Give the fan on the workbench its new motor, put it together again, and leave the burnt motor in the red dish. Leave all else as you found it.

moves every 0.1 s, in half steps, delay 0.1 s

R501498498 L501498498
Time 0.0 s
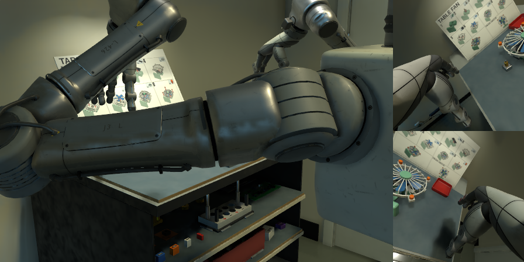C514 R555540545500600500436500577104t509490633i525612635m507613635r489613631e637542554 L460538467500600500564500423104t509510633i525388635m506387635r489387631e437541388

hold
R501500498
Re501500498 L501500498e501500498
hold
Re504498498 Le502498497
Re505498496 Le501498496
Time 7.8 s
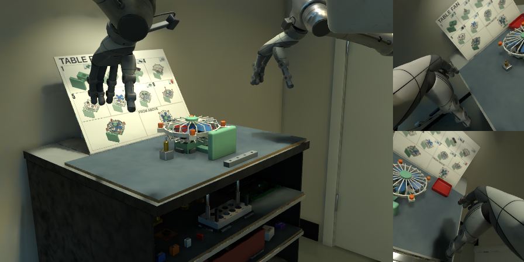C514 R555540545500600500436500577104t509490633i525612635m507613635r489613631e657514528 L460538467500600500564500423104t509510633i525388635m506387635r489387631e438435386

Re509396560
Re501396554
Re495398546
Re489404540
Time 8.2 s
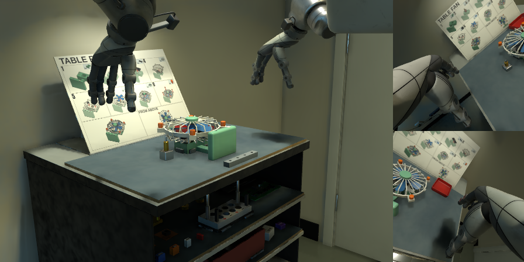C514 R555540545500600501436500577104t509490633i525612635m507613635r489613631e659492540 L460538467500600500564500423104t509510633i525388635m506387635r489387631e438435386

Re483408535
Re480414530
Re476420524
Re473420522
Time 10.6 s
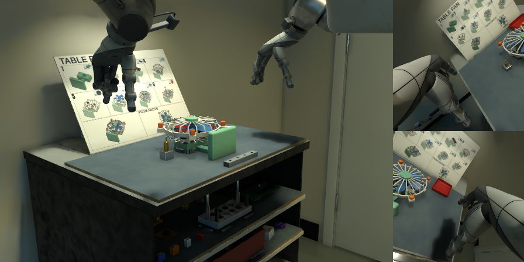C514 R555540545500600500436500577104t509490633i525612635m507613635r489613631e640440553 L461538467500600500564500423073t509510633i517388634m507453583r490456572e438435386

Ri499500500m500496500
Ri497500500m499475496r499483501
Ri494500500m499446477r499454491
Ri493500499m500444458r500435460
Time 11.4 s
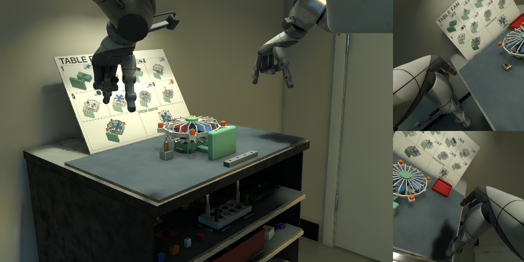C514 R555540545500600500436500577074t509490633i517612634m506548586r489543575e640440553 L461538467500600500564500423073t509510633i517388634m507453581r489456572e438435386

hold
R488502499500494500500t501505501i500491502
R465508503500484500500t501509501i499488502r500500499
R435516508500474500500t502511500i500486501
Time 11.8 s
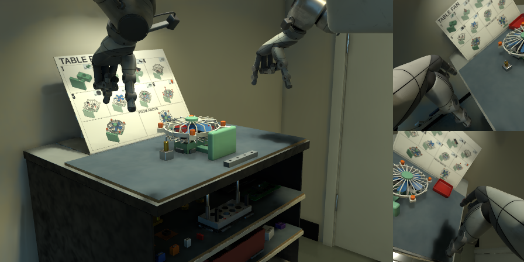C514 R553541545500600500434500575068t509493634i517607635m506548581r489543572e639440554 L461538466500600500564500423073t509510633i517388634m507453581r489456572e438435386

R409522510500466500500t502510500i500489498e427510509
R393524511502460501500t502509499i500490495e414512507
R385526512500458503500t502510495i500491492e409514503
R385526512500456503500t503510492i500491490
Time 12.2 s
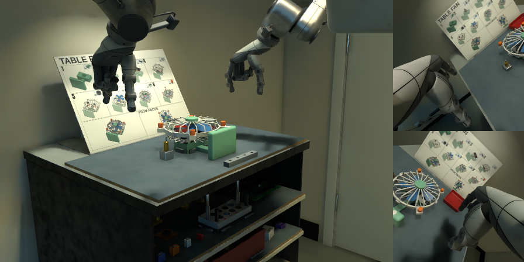C514 R533546548501600500417501555046t511506633i516591632m506547581r489543571e625442555 L460539467500600500564500423073t509510633i517388634m507453581r489456572e438435386

R385524512500454503500t502510490i500491493
R396524511500454503500t502509493i500490497
R410520509500456503500t502510496i501490499
R430514509500460503500i501495500
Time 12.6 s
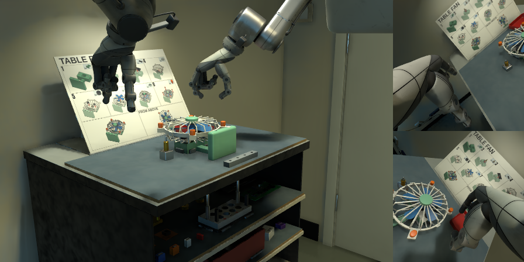C514 R509552550501600500403501525027t515520623i517578624m506547581r489543571e605446554 L460538467500600500564500423073t509510633i517388634m507453581r489456572e438435386

R448510505500462503500t501505500i501496500
R465512503500470503500t500504500
R476518504500480503500t501505500
R488518503500490500500t500505498i501490496m500500498r500500499
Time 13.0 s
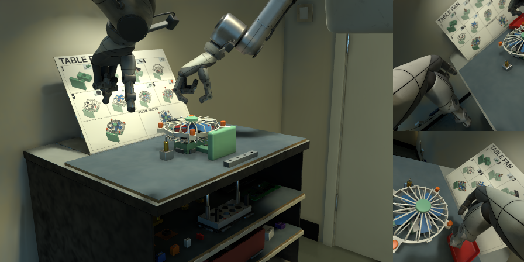C514 R498555552500600500400500500018t516527622i518573624m506547581r489543571e592448551 L460538466500600500564500423073t509510633i517388634m507453581r489456572e438435386

R496510499t500501500i500499500m500500499r501500500
Rt500500501
Rt500500501m500500501r500500501
hold
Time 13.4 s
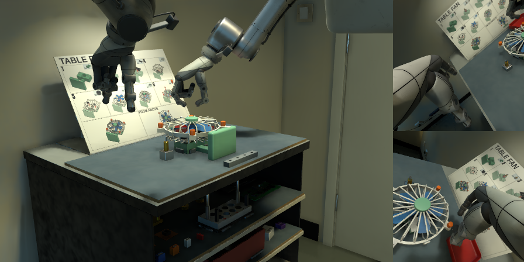C514 R497558552500600500400500497014t516529622i518570623m507547579r490543571e589451550 L460538466500600500564500423073t509510633i517388634m507453581r489456572e438435386

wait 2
R503496500
hold
R504496498
R504498498
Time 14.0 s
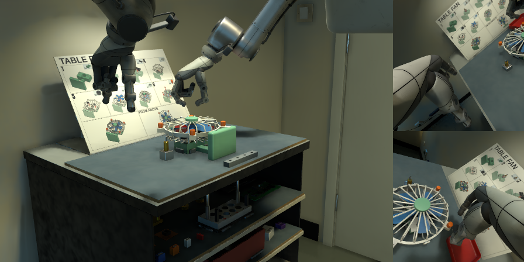C514 R497557552500600500400500497014t516530622i518572624m507547580r489543572e589451550 L460538466500600500564500423073t509510633i517388634m507453581r489456572e438435386

hold
hold
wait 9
R503512500
R501526498
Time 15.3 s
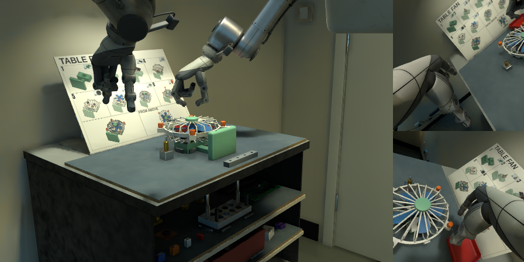C514 R497557552500600500400500497014t516530622i518572624m507547580r489543572e590450550 L460538466500600500564500423073t509510633i517388634m507453581r489456572e438435386

R501534498
R503534500
R503530500
R503522500
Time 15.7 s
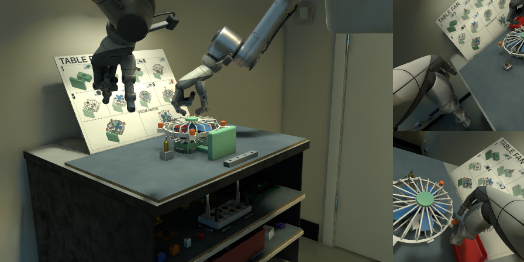C514 R497565552501600500400501497014t516530622i518572624m507547580r489543572e589457550 L460538466500600500564500423073t509510633i517388634m507453581r489456572e438435386

R504512498
hold
hold
hold
R501498498t501503500i500497500
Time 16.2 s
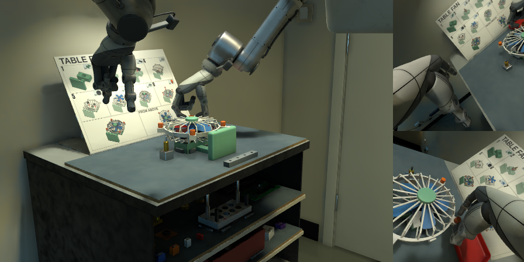C514 R497567552500600500400500497014t516530622i518572624m507547580r489543572e589460549 L460538466500600500564500423073t509510633i517388634m507453581r489456572e438435386

R500498500t501505500i500495500
Rt501505500i500495500
Rt501505500i501495500
Rt501505500i501494500
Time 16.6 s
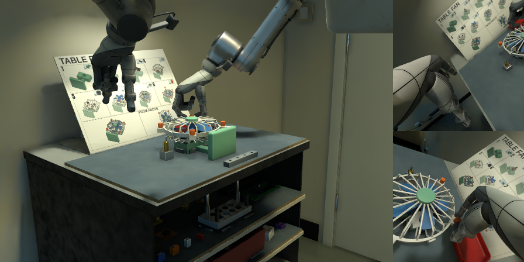C514 R497567552500600500400500497007t517534622i518567624m507547580r489543572e589460549 L460538466500600500564500423073t509510633i517388634m507453581r489456572e438435386

Rt501505500i501494500
Rt500500499i500494500
Rt500503499i500498499
Rt501507498i501494497m500500498r500500498
Rt501511497i501492495m500500496r500500497
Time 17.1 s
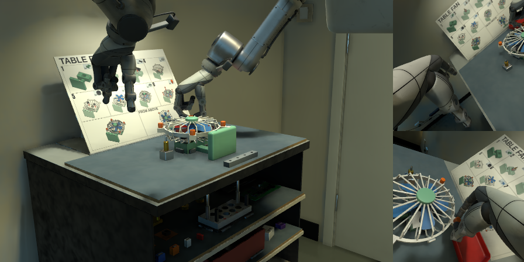C514 R497567552500600500400500497003t517536622i519563625m507547580r489543572e589460549 L460538466500600500564500423073t509510633i517388634m507453581r489456572e438435386

Rt501511496i501491495r500500497
R504496498t501510497i502491496m500500497r500500497
R502486497t501510497m500500497r500500497
R501474498t501510497m500500497r500500497
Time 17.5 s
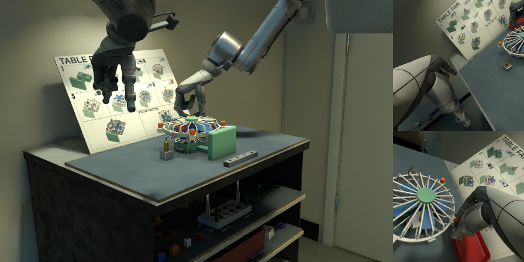C514 R497567552500600500400500497000t518539622i519561624m507547575r489543568e589460549 L460538467500600500564500423073t509510633i517388634m507453581r489456572e438435386

R503478500t501510496i501490495m500500497r500500497
R504490498t501510496i501491495m500500497r500501497
hold
Rt501507498i501493497m500500497r500501497
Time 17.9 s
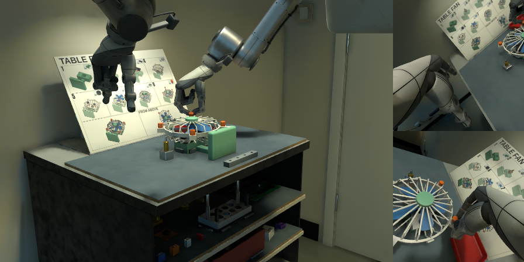C514 R497564552500600500400500497000t518540622i519560624m507547571r489544564e589457550 L460538466500600500564500423073t509510633i517388634m507453581r489456572e438435386

Rt500504498i500496498m500501497r500501498
R504482498502506501500m500501499r500501499
R508460493502516501500t500505498
R522452472500528500500t500505498i501495498
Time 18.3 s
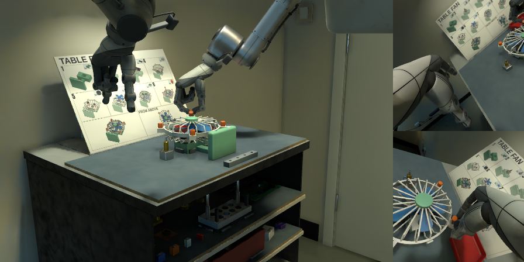C514 R497562552500600500400500500000t518539622i519560623m507548569r489545562e590456550 L460539467500600500564500423073t509510633i517388634m507453581r489456572e438435386

R545460441500542500500t500506498r500501500e536470513
R560474420500552500500t500505498i501495498m500500499r500501499
R568488409500560500500t500505499i501495498
R497500508500496500500t500498502i500501502m500499511r500497510e494506501
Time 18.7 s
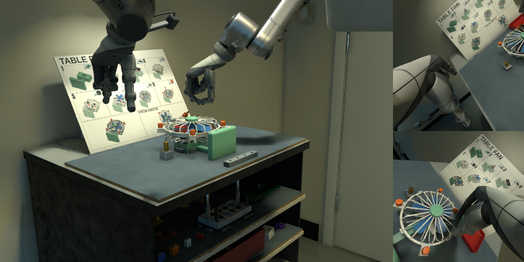C514 R506554539499600500406499533000t519544621i520556622m507548569r489546561e598451553 L460538466500600500564500423073t509510633i517388634m507453581r489456572e438435386

Rt500501502i500499502e478488496
Rt501503501
R501500498500498500500t500503499i500497499r500500502
Rt501508497i501492496m500500497r500501497
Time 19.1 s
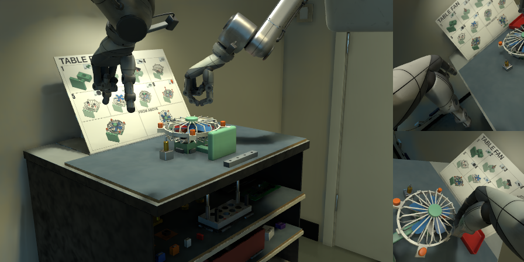C514 R504555543500600500403500526000t518544623i520557625m507547580r489543571e597450552 L460539467500600500564499423073t509510633i517388634m507453581r489456572e438435387

Rt501510496i502489494r500500497
R498498506500494500500t501509496i502491495
R486500522500482500500t500501498i500500497m500500501r500500501
R476498534500472500500t498490500i498511500m500500502r500500502
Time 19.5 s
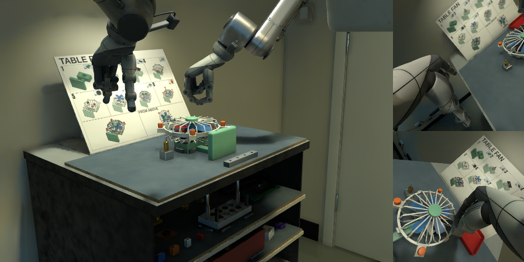C514 R503554543500600500403499522000t519545622i521556624m507547577r489543568e597450552 L461538466500600500564500423073t509510633i517388634m507453581r489456572e438435386

R476496537500466500500t498485500i498516500m500500502r500500503
R481500531500468500500i498513501m500500502
R487510520500478500500
R493514512500488500500i499502500
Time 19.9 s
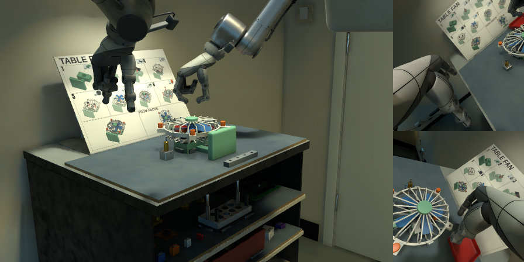C514 R498555551500600500400500500012t516531622i518571623m507547579r489543571e592449551 L460538467500600500564500423073t509510633i517388634m507453581r489456572e438435386

R499510504
hold
hold
hold
hold
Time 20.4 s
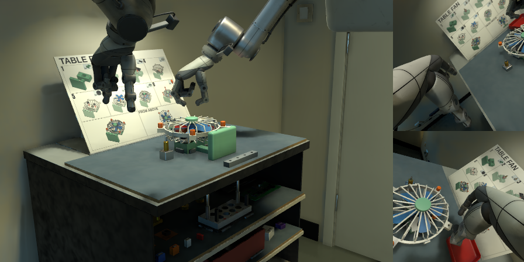C514 R497557552500600500400500496014t516530622i518572623m507547580r489543571e590450550 L460538466500600500564500423073t509510633i517388634m507453581r489456572e438435386

hold
hold
hold
hold
R503498500
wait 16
R511490493499510502500
R518482486499522502500
R527486478500540500500
R532494469500556500500e522506507
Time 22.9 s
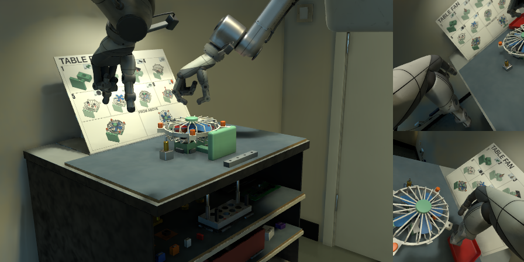C514 R498556551499600500400500502014t516530622i518572623m507547580r489543571e593450551 L460539467500600500564500423073t509510633i517388634m507453581r489456572e438435386

R537498465500570500500
R538498467501578498500
R540500465501582498500e484520495
R539502462501584498500e467524490
